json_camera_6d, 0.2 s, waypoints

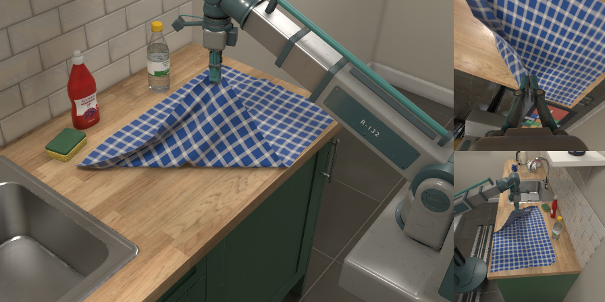R -28 -186 1400, -5 78 63, 19 -61 77, 2. Base. Camera 1124, 4 -78 -63
{"arm": {"position": [-0.028, -0.186, 1.400], "rotation": [-0.980, -0.157, 0.121, 0.193, -0.610, 0.769], "gripper": 0.002}, "base": [0.000, 0.000, 0.000]}

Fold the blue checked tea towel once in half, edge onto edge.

{"arm": {"position": [0.012, -0.223, 1.448], "rotation": [-0.919, -0.281, 0.278, 0.392, -0.565, 0.726], "gripper": 0.000}, "base": [0.000, 0.000, 0.000]}
